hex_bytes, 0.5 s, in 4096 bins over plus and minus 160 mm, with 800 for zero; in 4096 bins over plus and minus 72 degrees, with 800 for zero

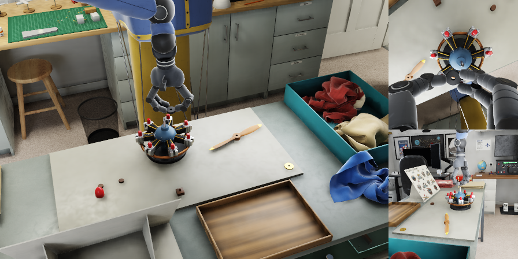R -92 832 1165, 4 100 1, -98 4 21, 23, tips 0 -25 159, 15 21 160, -15 19 159. Base. Camera 1014, -1 62 78, 100 1 0

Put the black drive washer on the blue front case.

8F78CF8378138017FEF2F8008008008008008008008098117FF8007FF
